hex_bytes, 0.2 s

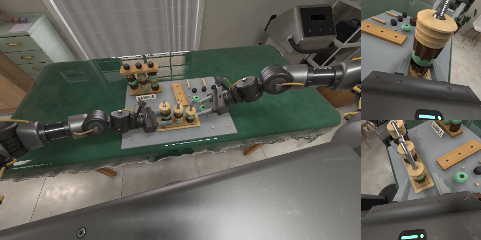R 93 481 371, -76 65 8, 10 -1 99, 56. L -63 528 350, 83 41 37, 40 0 -92, 45. Camera 597, 0 84 54, 100 0 0

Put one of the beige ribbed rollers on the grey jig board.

87378E8A87E07FA81B7D4800800800800800800AF4
